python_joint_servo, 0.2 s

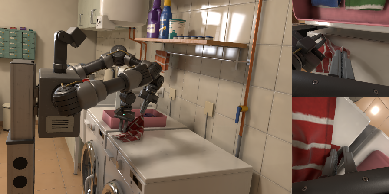R joints 108 -15 -108 89 -58 17 145, 424 134 866, -4 14 -99, -79 61 11, 14. L joints 120 3 -133 71 -75 60 48, 544 146 976, -34 0 -94, 93 -14 -34, 2. Torso joints 635. Base. Camera -46 -1429 1375, 35 92 -18, 94 -34 8
right.servo_j([1.885, -0.261, -1.889, 1.560, -1.021, 0.304, 2.539])
right.gripper.move(0.014)
left.servo_j([2.102, 0.047, -2.325, 1.237, -1.302, 1.042, 0.841])
left.gripper.move(0.002)
torso.move(0.635)
base.move(0.000, 0.000, 0.000)

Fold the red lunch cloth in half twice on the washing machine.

right.servo_j([1.883, -0.236, -1.885, 1.604, -1.022, 0.287, 2.555])
left.servo_j([2.103, 0.046, -2.327, 1.236, -1.302, 1.044, 0.839])
left.gripper.move(0.000)
